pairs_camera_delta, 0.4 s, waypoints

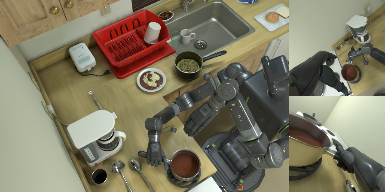R 74 364 1441, 7 81 58, -3 58 -81, 0, tips 54 100 78, 22 32 66, 5 35 68, -11 35 64, -28 39 63. L 226 114 1174, 6 53 85, 86 -46 22, 96, tips 15 12 123, 21 -106 124, 4 -106 125, -13 -107 122, -28 -104 102. Camera 1485, -6 -52 -85

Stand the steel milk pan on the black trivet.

R: position x=+1 y=+4 z=+5 rotation rx=-0.1 ry=+1.4 rz=-0.8 thumb thumb_x=+0 thumb_y=+0 thumb_z=+0 index index_x=+0 index_y=+2 index_z=-2 middle middle_x=+0 middle_y=+2 middle_z=-5 ring ring_x=+0 ring_y=+1 ring_z=-4 little little_x=+0 little_y=+0 little_z=-1 | L: position x=+0 y=+0 z=+1 rotation rx=+0.1 ry=-0.1 rz=+0.1
